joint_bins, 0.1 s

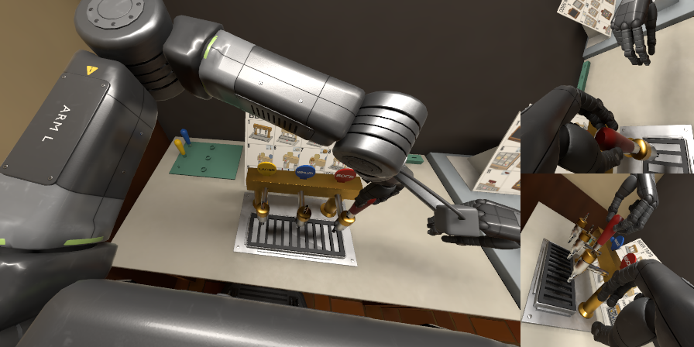R joints 107 114 -110 112 142 -72 -83, 252 -387 222, 14 38 -91, 31 86 40, 26, tips 15 26 124, 24 67 126, 7 68 126, -10 40 66, -21 39 60. L joints 113 -2 -93 109 78 -59 61, 278 -197 296, 1 2 -100, -50 87 1, 20, tips 15 -27 124, 24 -61 125, 7 -64 125, -11 -43 56, -22 -42 51. Torso joints 318. Base. Head 7 52. Camera 76 5 621, 60 8 -80, 12 -99 -1

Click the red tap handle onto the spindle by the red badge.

128 128 128 128 128 128 128 70 128 128 128 128 128 128 128 128 128 128 128 128 128 128 128 128 128 128 128 128 128 128 16 128 135 130 128 126 128 128 124 130 128 128 128 128 128 128 128 128 128 128 128 128
